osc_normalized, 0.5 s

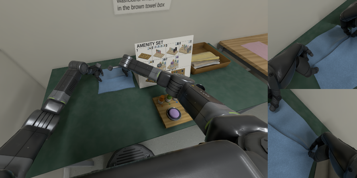R 639 -79 31, 0 -12 -99, 100 2 0, 0, tips 15 36 124, 17 53 124, 6 45 63, -10 43 56, -22 42 51. L 640 109 38, -5 -22 -97, -98 21 0, 28, tips 15 -17 124, 15 -77 125, 7 -44 74, -10 -40 66, -22 -39 60. Base. Head -12 52. Camera 75 -15 595, 59 -13 -80, -21 -98 0

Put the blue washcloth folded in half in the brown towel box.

[0.000, 0.000, 0.000, 0.000, 0.000, 0.000, 0.99, 0.000, 0.000, 0.000, 0.000, 0.000, 0.000, 0.000, 0.000, 0.000, 0.000, 0.000, 0.000, 0.000, 0.000, 0.000, 0.011, -0.007, -0.068, 0.000, 0.000, 0.000, 0.36, 0.000, 0.000, 0.000, 0.000, 0.000, 0.000, 0.000, 0.000, 0.000, 0.000, 0.000, 0.000, 0.000, 0.000, 0.000, 0.000, 0.000, 0.000, 0.000, 0.000]
